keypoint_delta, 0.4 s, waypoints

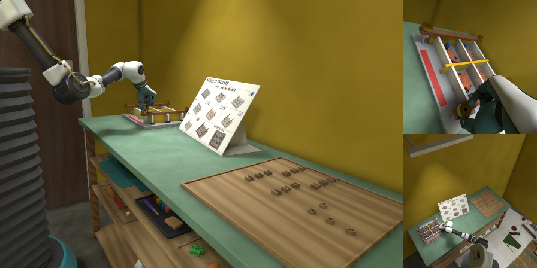R -268 252 1293, 1 100 0, 34 0 94, 10, tips 16 30 124, 15 64 125, 7 45 63, -10 43 56, -22 42 50. Base. Camera 1126, 1 27 96, 100 -5 0

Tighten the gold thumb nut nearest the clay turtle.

R496499502494500489502500511t501490500i500509500m500500502r500499502l500499501 B500500500
